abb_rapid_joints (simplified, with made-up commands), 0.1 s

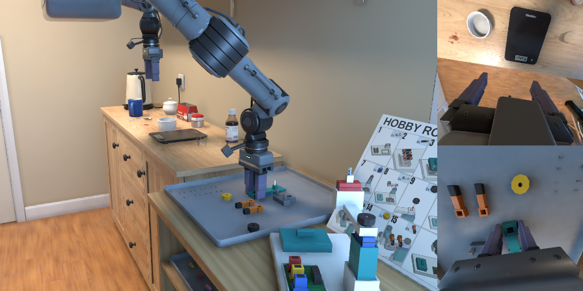R joints 34 41 -69 80 -60 -34 103, 402 -263 20, 1 1 -100, -15 99 0, 35. L joints 5 91 -21 118 -75 -6 117, 319 473 283, 0 0 -100, 0 -100 0, 94. Torso joints 742. Base. Camera -132 -1178 441, 40 88 -26, 91 -42 0
T_ROB_R: MoveAbsJ [34.4,40.8,-68.6,80.0,-60.4,-34.3,103.1], v10, fine, tool0;
T_ROB_R: g_MoveTo 34.7;
T_ROB_L: MoveAbsJ [5.0,91.4,-21.0,118.4,-75.3,-6.3,117.3], v10, fine, tool0;
T_ROB_L: g_MoveTo 94.0;
Set_torso [741.8];
Set_base [0.0,0.0,0.0];

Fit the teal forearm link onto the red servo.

T_ROB_R: g_MoveTo 0.0;
